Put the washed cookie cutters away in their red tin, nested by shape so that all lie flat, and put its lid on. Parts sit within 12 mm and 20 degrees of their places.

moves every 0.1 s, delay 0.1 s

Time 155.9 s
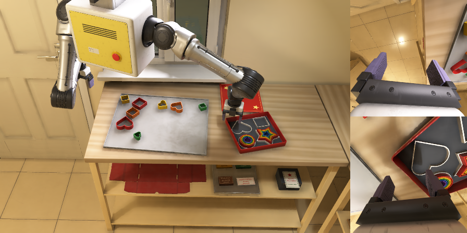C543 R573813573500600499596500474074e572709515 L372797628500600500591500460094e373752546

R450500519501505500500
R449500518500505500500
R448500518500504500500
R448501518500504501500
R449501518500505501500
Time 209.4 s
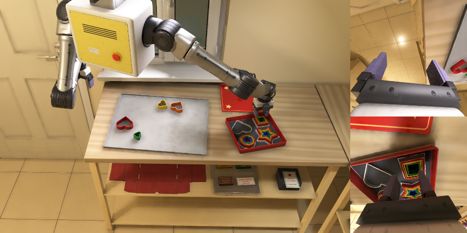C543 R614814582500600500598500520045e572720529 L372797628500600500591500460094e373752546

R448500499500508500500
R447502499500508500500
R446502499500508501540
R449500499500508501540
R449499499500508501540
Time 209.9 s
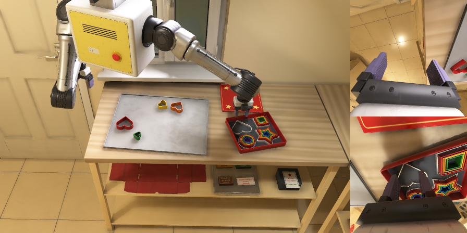C543 R586813582500600500600500506045e572715521 L372797628500600500591500460094e373752546

R448500499500508501540
R448500498500508500537
R448500497500507500500
R448500497500507501500
R449500498500508501500
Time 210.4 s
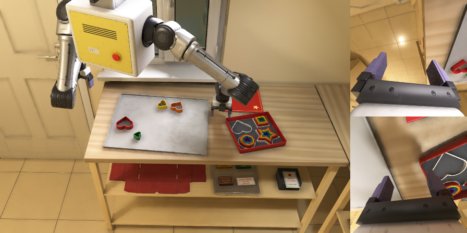C543 R559813581500600500600500491084e568718516 L372797628500600500591500460094e373752546

R450500499500508500500
R450501499500508500500
R449501499500508500500
R448501499500508500500
R447500499500507500500
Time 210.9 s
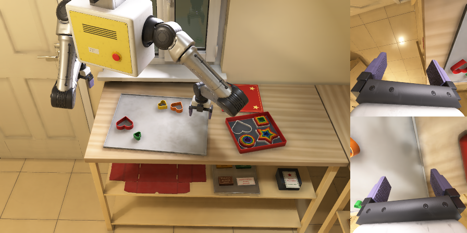C543 R532813580500600500597500477094e558730512 L372797628500600500591500460094e373752546

R448500499500507501500
R450500498500508501500
R449501498500508500500
R448501498500508500500
R447500498500508500500
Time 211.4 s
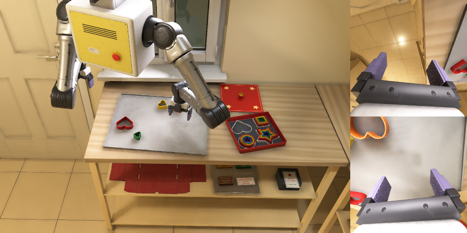C543 R505813579500600500593500463094e540745509 L372797628500600500591500460094e373752546

R448500498500507500500
R448500499500507500500e457519501
R447500501500508500500e456517503
R447500501500508500500
R447500500500508501500
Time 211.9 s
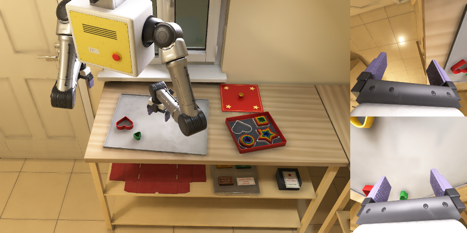C543 R477813579500600500587500450094e516756508 L372797628500600500591500460094e373752546

R448502499500507501500
R451502499500507500500
R454501498500507500500
R459501498500506500500e467502503
R464502498500505500500e473501504
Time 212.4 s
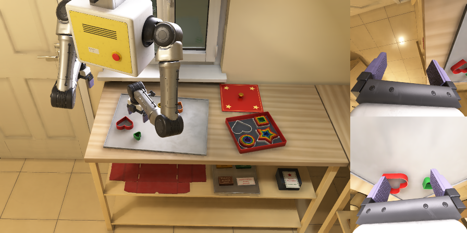C543 R450814579500600500579500439094e492759509 L372797628500600500591500460094e373752546

R471504499500505500500
R477507499500504501500
R484508499
R491508499500501500500
R497507499
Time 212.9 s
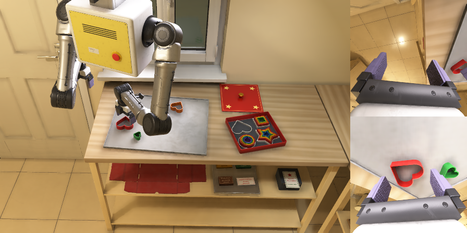C543 R435817578500600500574500433094e480759511 L372797628500600500591500460094e373752546

R500505500
R501503501
hold
R500501500
hold
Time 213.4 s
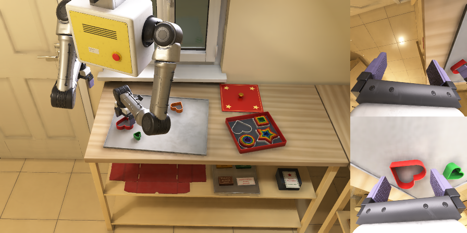C543 R434819578500600500574500432094e480760511 L372797628500600500591500460094e373752546

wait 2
R500503500
R501506499
R501509499
R501511498
R501510499
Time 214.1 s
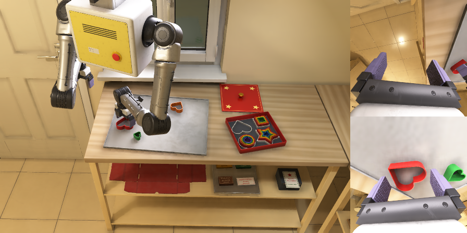C543 R435822578500600500574500432094e480760511 L372797628500600500591500460094e373752546

R501509500
R500506501
R500503500
R500502499
hold
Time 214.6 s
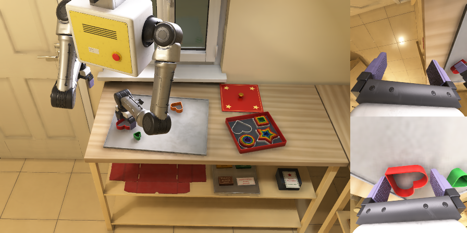C543 R435825578500600500574500432094e480760512 L372797628500600500591500460094e373752546

hold
R500500501500500500497
hold
hold
hold
R500500500500500500497
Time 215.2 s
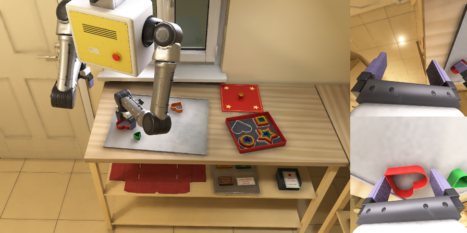C543 R435826578500600500574500432091e480760512 L372797628500600500591500460094e373752546

hold
R500500500500500500497
hold
R500500500500500500497
hold
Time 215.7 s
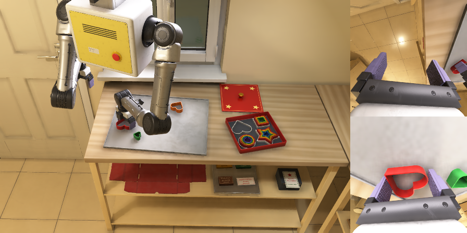C543 R435826578500600500574500432085e480760512 L372797628500600500591500460094e373752546

R500500500500500500497
hold
R500500500500500500497
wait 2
R500495500
R500489500
R500482499e502498496
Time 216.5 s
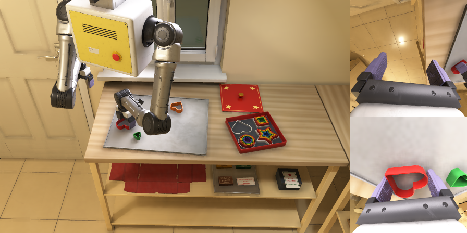C543 R435824578500600500574500432081e480760512 L372797628500600500591500460094e373752546

R503477499
R514476500
R527478500500499500500
R540485499500498500500
R548494499500498500500
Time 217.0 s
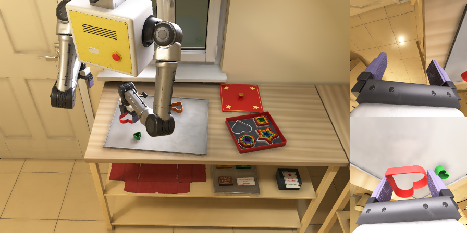C543 R443813577500600500574501433081e484759509 L372797628500600500591500460094e373752546

R551499498500498500500e542497494
R551500498500498500500e544495495
R552500497500498499500e543492495
R552500498500498499500
R551500498500498500500
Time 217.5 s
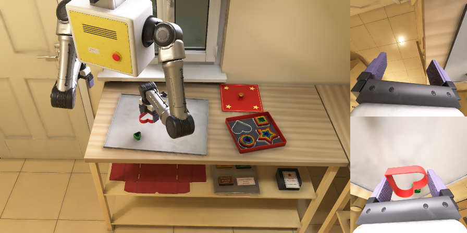C543 R470812576500600500577500436081e506756505 L372797628500600500591500460094e373752546

R551500499500498500500
R551500498500498500500
R552500498500498500500
R552499498500498499500
R552499498500498499500e542476501
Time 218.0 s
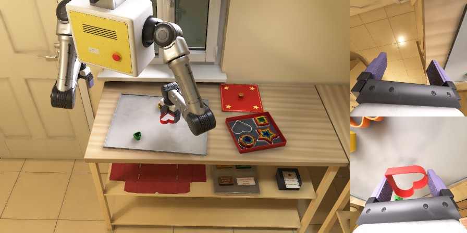C543 R497812575500600500579501439081e527747502 L372797628500600500591500460094e373752546

R551500498500498500500e541473502
R552501498500498500500
R551501498500498500500
R551501499500498500500
R552500500500498500500
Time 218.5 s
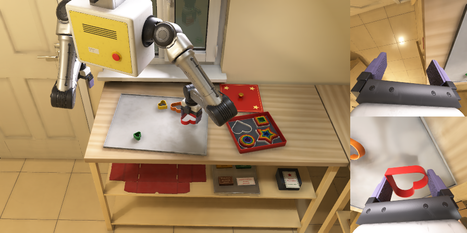C543 R525812574500600500582500442081e547734503 L372797628500600500591500460094e373752546

R552500501500498500500
R551500500500498500500
R550499498500498500500
R551499497500498499500
R552500497500498499500
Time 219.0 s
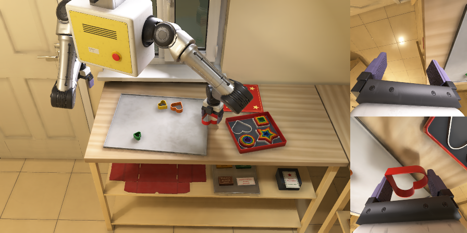C543 R552812574500600500584501445081e562720507 L372797628500600500591500460094e373752546

R551500498500498500500
R550500498500498500500
R548501499500498500500
R544504500500498500500
R538508500
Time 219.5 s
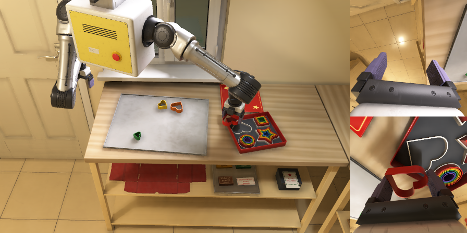C543 R579813573500600500586501448081e569711512 L372797628500600500591500460094e373752546

R531512499500499499500
R521515498
R513516499
R506514500500499500500
R502510500
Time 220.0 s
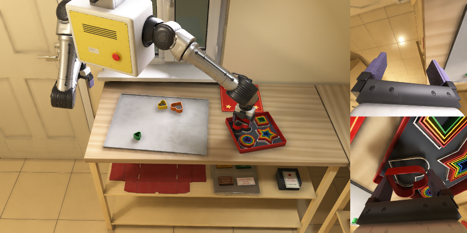C543 R591820572500600500586500450081e568718516 L372797628500600500591500460094e373752546

R500506500
R500504500
hold
hold
R500500500
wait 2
R501501500
R502501500500501500500
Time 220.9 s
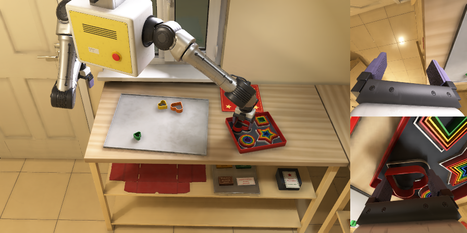C543 R591822572500600500587500450081e567721517 L372797628500600500591500460094e373752546

R502502501
R501504501
R500506500
R500506499
R500505499
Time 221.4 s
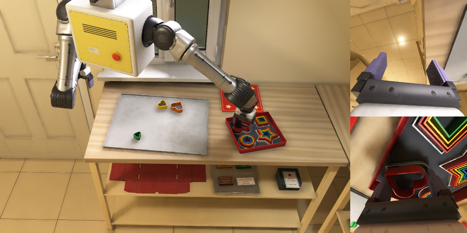C543 R592824573500600500586500450081e566723517 L372797628500600500591500460094e373752546

R500505499
R501504500
R501503500
hold
hold
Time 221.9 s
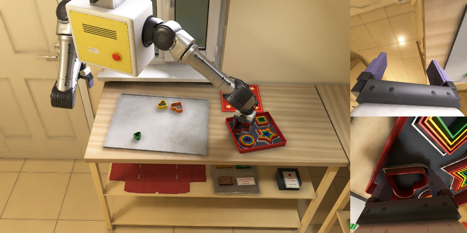C543 R592826572500600500586500450081e565725518 L372797628500600500591500460094e373752546

hold
R500500500500500500510
hold
hold
hold
hold
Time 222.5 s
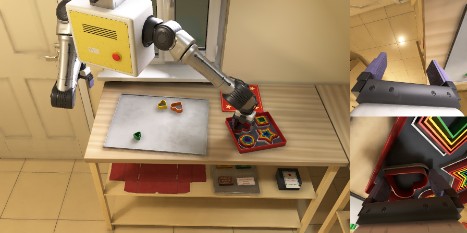C543 R592826572500600500586500450091e565725518 L372797628500600500591500460094e373752546

hold
R500498500
R500493500
R500486500
R499479500
R492476503500502500500
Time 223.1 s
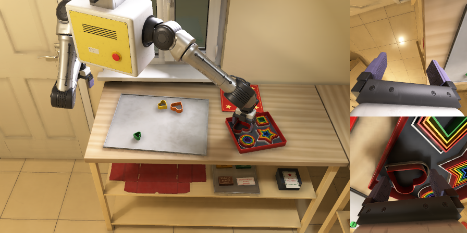C543 R592822572500600500586500450091e566722517 L372797628500600500591500460094e373752546

R480478508500505500500
R467485514500508501497
R458492518500511501500
R454498521500512500500
R452501522500512500500
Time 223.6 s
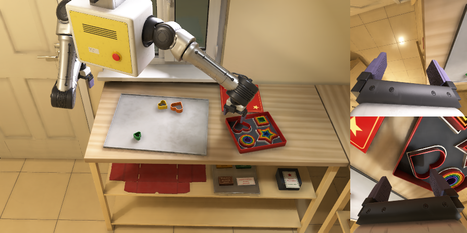C543 R577814579500600500579500438088e568717514 L372797628500600500591500460094e373752546

R451501523500512500497
R452500523500511500500
R452500522500511501497
R453500521500512501500
R453499520500512500497
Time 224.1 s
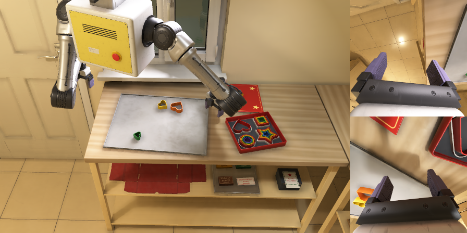C543 R552814590500600500564500423082e559732516 L372797628500600500591500460094e373752546

R453498521500512500500
R453499520500512500500
R454499521500512500500
R455500520500511500500
R458501519500510500500
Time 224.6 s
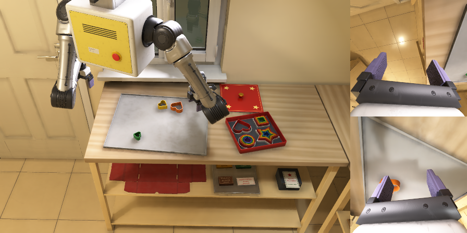C543 R527813601500600500545500411079e544749522 L372797628500600500591500460094e373751546

R462502516500509500500
R467503514500508500500
R473506512500507500500
R478509509500506500500
R485509506
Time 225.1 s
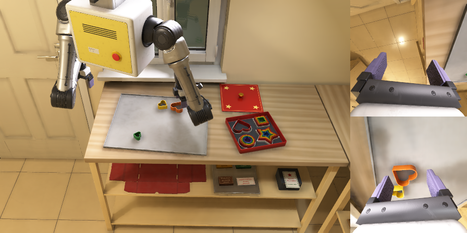C543 R509815609500600500530500405079e528761530 L372797628500600500591500460094e373751546

R492508503500502501500
R497507502
R498505500
R499503500
hold
